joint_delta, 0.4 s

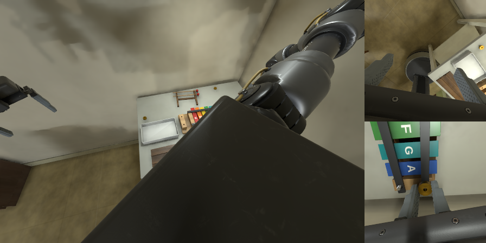R joints 29 105 -96 82 -25 20 -165, 107 -779 83, 0 0 -100, 90 -43 0, 23. L joints 117 6 -109 71 -84 30 152, 589 102 373, 0 0 -100, 0 -100 0, 110. Torso joints 786. Base. Head -49 57. Camera 96 -53 689, 36 -41 -84, -75 -66 0

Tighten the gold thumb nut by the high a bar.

R554502475497468495826494 E501500
